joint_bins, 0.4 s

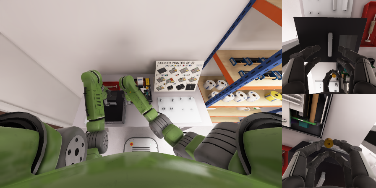R joints -39 4 39 65 128 138 -36, 436 87 124, 0 0 -100, -93 -38 0, 19, tips 19 -18 146, 18 17 146, -18 6 145, -18 -5 146. L joints 10 -38 82 71 116 152 -73, 408 253 197, 0 0 -100, 100 0 0, 46, tips 18 31 147, 18 -31 147, -18 -31 146, -18 31 147. Torso joints 848. Base. Head 0 60. Camera 99 2 827, 50 0 -87, 0 -100 0

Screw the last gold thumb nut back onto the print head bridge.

134 134 140 113 125 133 75 9 128 128 128 128 128 128 128 128 128 128 128 128 128 128 128 128 128 128 128 94 128 128 128 128 128 128 128 128 128 128 128 128 128 128 128 128 128 128
